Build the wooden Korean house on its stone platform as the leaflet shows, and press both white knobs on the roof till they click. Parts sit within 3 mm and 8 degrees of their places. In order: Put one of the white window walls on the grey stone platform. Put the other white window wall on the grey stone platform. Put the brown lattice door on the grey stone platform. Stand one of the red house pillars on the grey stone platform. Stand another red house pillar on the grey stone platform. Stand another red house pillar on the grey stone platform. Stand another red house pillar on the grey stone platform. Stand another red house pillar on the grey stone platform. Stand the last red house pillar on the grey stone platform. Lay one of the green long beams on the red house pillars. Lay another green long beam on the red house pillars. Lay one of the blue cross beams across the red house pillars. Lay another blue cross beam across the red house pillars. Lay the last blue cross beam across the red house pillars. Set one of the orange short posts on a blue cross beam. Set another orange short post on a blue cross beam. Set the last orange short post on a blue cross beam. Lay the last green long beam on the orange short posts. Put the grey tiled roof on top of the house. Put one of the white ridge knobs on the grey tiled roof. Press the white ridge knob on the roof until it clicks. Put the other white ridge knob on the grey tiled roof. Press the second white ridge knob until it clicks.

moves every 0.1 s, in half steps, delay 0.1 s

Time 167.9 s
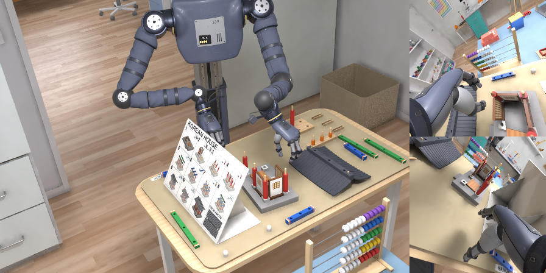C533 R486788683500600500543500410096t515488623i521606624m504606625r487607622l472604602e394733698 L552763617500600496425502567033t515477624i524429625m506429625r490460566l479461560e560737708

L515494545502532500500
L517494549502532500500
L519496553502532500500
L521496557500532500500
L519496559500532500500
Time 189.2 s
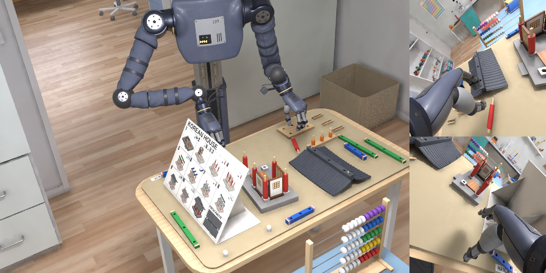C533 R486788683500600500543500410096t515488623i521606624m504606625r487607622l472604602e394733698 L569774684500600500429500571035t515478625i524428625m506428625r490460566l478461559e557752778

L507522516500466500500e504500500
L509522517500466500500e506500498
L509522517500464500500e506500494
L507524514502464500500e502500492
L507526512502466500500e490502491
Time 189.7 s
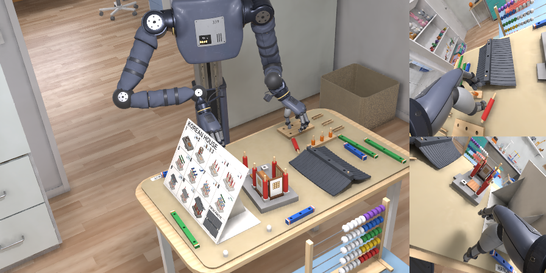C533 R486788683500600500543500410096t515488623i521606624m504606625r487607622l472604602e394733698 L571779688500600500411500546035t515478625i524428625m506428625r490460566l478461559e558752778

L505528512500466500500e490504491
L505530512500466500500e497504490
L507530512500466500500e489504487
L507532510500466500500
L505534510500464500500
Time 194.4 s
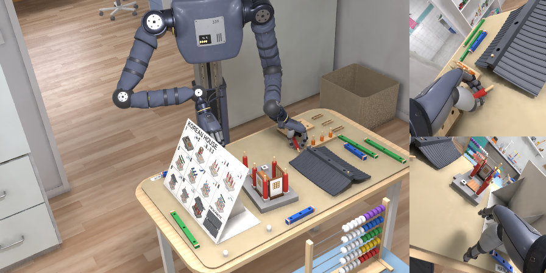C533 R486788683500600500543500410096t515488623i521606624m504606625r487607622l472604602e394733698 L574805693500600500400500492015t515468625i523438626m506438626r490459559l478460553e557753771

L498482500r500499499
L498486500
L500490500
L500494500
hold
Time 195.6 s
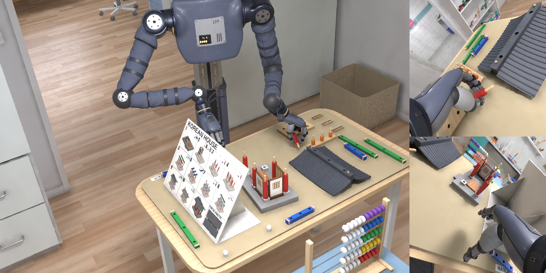C533 R486788683500600500543500410096t515488623i521606624m504606625r487607622l472604602e394733698 L573798692498600496400498494015t514468625i523438626m506437626r490458558l478459553e558753773

L494444494477512509500e520488533
L492452492477512511500e520488533
L490464491477512511500e514488533
L489474489475512511500e510488533
L487476487475510511500e510486533
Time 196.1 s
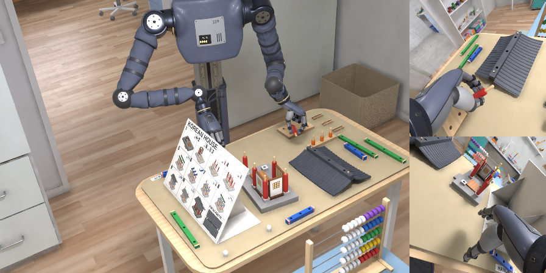C533 R486788683500600500543500410096t515488623i521606624m504606625r487607622l472604602e394733698 L571784690488596476401489506015t514468625i523438626m506437626r490458558l478459553e562750782

L487478487475510509500
L485480485477512509500
L485480483477512511500
L483482481475512511500
L481484481475512511500
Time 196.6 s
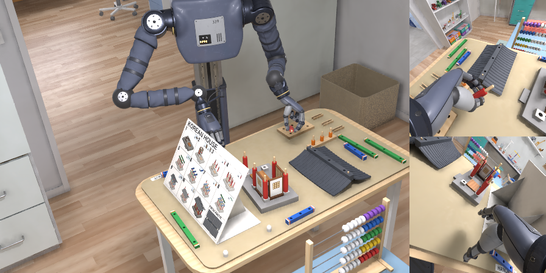C533 R486788683500600500543500410096t515488623i521606624m504606625r487607622l472604602e394733698 L566778685476588458403483519015t514468625i523438626m506437626r490458558l478459553e565746790

L481486481475510509500
L481488481475510509500
L479490479477512511500
L479490479477512511500
L479492479475512511500i500504499m500504498r500499499
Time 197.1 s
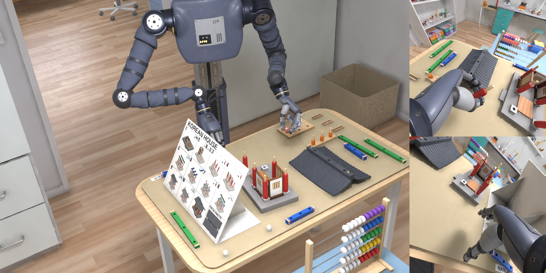C533 R486788683500600500543500410096t515488623i521606624m504606625r487607622l472604602e394733698 L560774679463574443408480534015t514468625i523438626m506437626r490458558l478459553e566743795

L477494479475512511500e508494508
L479496477477510509500e508496504
L481500477477510509500
L481500477475512511500
L481502479475512511500
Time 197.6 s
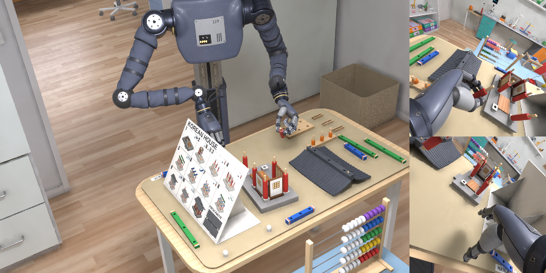C533 R486788683500600500543500410096t515488623i521606624m504606625r487607622l472604602e394733698 L554772672451556433414481547014t514468625i524438626m506438625r490457557l478459553e567742796

L479502477477512511500
L480504473477512511500
L482506469475510509500
L482508469475510509500
L480508469477512509500
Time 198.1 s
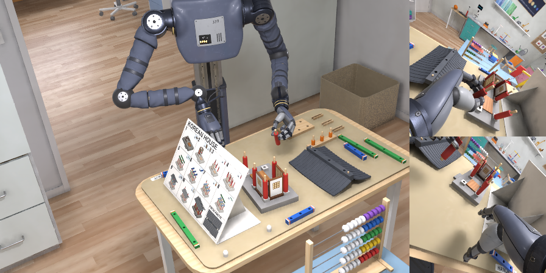C533 R486788683500600500543500410096t515488623i521606624m504606625r487607622l472604602e394733698 L549772665439535429422486560014t514468625i524438626m506438625r490457557l478459553e567744793

L480508469477512511500
L480510471477512511500
L480512473477512511500
L477512475477510509500
L477514477477510509500
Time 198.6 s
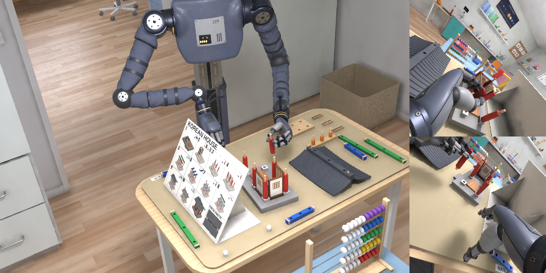C533 R486788683500600500543500410096t515488623i521606624m504606625r487607622l472604602e394733698 L543774657429514431430493571014t514468625i524438626m506438625r490457557l478459553e567748784

L473524482482510507500
L475532487488506505500
L480532491
L488526495
L494514500
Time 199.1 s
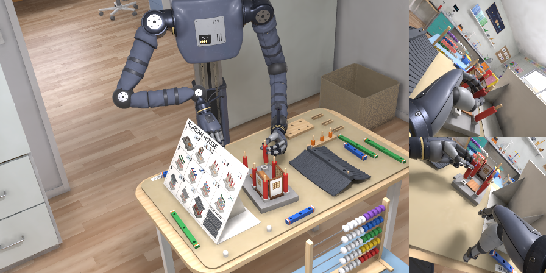C533 R486788683500600500543500410096t515488623i521606624m504606625r487607622l472604602e394733698 L536780652424500435435500576014t514468625i524438626m506438625r490457557l478459553e563751774

hold
hold
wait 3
L502502500
hold
hold
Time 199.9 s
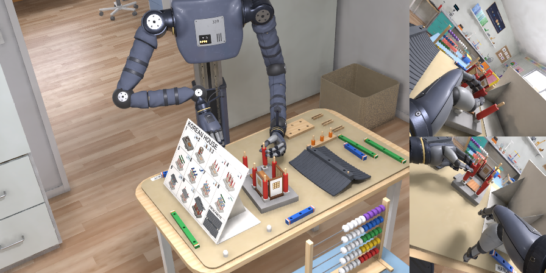C533 R486788683500600500543500410096t515488623i521606624m504606625r487607622l472604602e394733698 L535782652424500435435500576014t514468625i524438626m506438625r490457557l478459553e562752774

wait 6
L500498500498500502500
L500498500498500504500
L500498500498500506500
L500498500500500506500
L498500500500500504500
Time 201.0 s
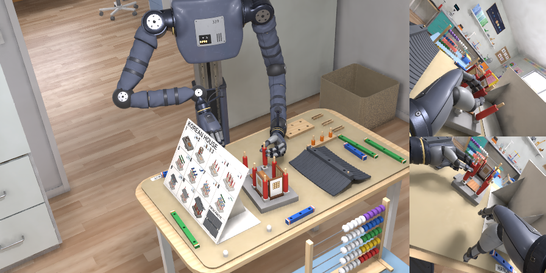C533 R486788683500600500543500410096t515488623i521606624m504606625r487607622l472604602e394733698 L536782652424497435435499576014t514468625i524438626m506438625r490457557l478459553e562752773

L498502500t502492498i499504498
hold
hold
hold
hold
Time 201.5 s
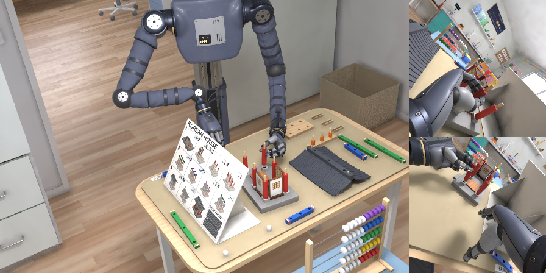C533 R486788683500600500543500410096t515488623i521606624m504606625r487607622l472604602e394733698 L535782652424496435435498576014t515468625i524438625m506438625r490457557l478459553e561752773

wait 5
L498498500500500498500
L498498500498500496500
L498500500498500496500
L500500500500500496500
hold
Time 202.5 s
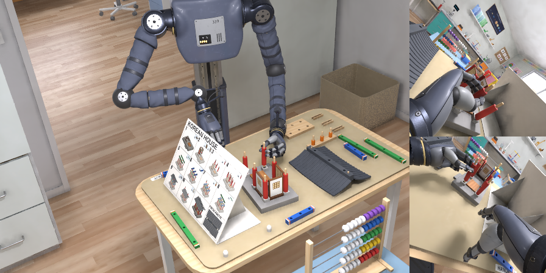C533 R486788683500600500543500410096t515488623i521606624m504606625r487607622l472604602e394733698 L535782652424497435435500576014t515468625i524438625m506438625r490457557l478459553e561752773

hold
Lt500493498i500504499
hold
hold
hold
